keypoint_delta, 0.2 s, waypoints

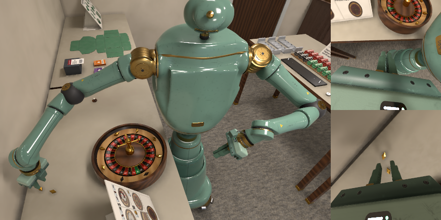R -511 853 440, -13 99 4, 26 0 97, 25. L 234 732 515, -66 75 1, 3 0 100, 4. Base. Camera 1754, 2 68 73, 100 -3 0

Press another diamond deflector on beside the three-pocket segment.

R493505498498499498498499498 L500500500500500505500500496 B500500500
